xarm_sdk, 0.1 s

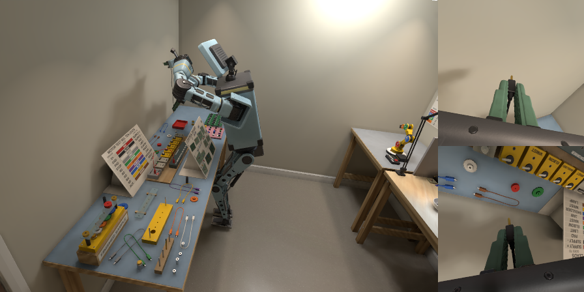R 480 -107 288, 46 28 -84, -50 87 1, 11. L 540 -145 616, 77 -59 -25, -57 -81 15, 11. Base. Camera 102 1660 995, 0 -87 -49, -100 -5 8
right.set_servo_cartesian([480.0, -106.9, 287.8, 179.2, 32.7, -150.5])
right.set_gripper_position(85)
left.set_servo_cartesian([539.7, -144.8, 615.8, 149.0, -73.3, -5.0])
left.set_gripper_position(85)
base.move(0.0, 0.0, 0.0)

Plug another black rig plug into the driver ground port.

right.set_servo_cartesian([479.2, -107.8, 288.3, 179.1, 32.9, -150.6])
right.set_gripper_position(0)
left.set_servo_cartesian([538.4, -146.1, 616.2, 149.3, -73.3, -5.3])
left.set_gripper_position(0)
base.move(-0.1, 22.4, 4.7)
